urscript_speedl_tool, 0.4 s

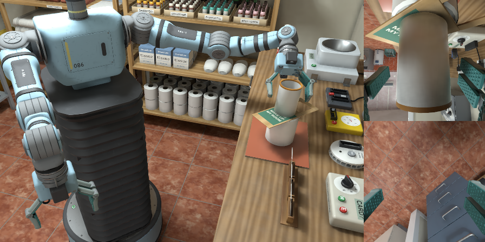R -275 639 485, 0 100 0, 88 0 48, 120. L 341 520 849, -11 50 -86, 99 0 -13, 105. Camera 705, 0 59 81, 100 -1 0

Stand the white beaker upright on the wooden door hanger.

speedl(in_tool([0.000, 0.000, 0.000, 0.00, 0.00, 0.00]), a=5) # right
rq_move(0) # right
speedl(in_tool([-0.007, 0.000, -0.114, 0.00, 0.00, 0.00]), a=5) # left
rq_move(0) # left
